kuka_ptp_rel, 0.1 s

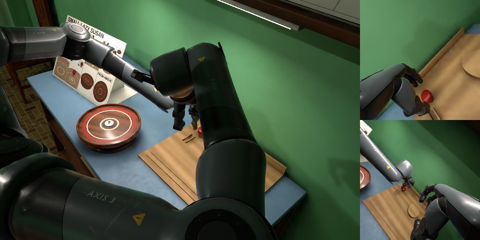R joints 75 84 -62 124 -101 62 -136, 480 -117 314, 0 0 -100, 94 34 0, 27, tips 17 17 108, 27 76 109, 6 44 75, -13 40 67. L joints 69 35 -90 77 42 -47 74, 694 43 79, -1 0 -100, -99 12 1, 51, tips 17 -13 124, 27 -81 124, 6 -81 124, -13 -40 66. Torso joints 760. Base. Camera 126 -526 776, 47 59 -65, 80 -60 4

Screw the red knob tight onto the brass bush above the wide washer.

R: PTP_REL {A1 -0.02, A2 0.03, A3 0.01, A4 -0.14, A5 0.12, A6 -0.05, A7 -0.19}
R: GRIP(27.1)
L: PTP_REL {A1 0.01, A2 -0.49, A3 -0.22, A4 -0.67, A5 0.18, A6 0.05, A7 -0.21}
L: GRIP(51.1)
